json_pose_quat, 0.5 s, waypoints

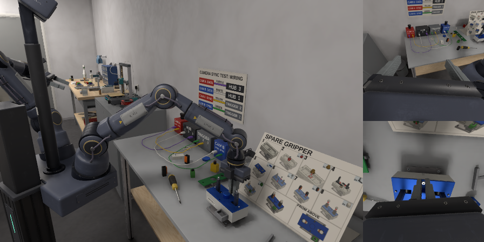R 319 -701 950, 0 0 -100, -25 -97 0, 8. L 250 340 1284, 69 -58 -43, -66 -75 -5, 110. Base. Camera -452 -1004 1497, 77 56 -30, 59 -81 0
{"right": {"position": [0.319, -0.701, 0.950], "rotation": [0.001, -0.992, 0.128, 0.002], "gripper": 0.008}, "left": {"position": [0.250, 0.340, 1.284], "rotation": [0.165, 0.788, -0.312, 0.505], "gripper": 0.110}, "base": [0.000, 0.000, 0.000]}

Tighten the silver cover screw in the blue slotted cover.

{"right": {"position": [0.318, -0.700, 0.950], "rotation": [-0.001, -0.935, 0.355, 0.001], "gripper": 0.000}, "left": {"position": [0.250, 0.339, 1.284]}}
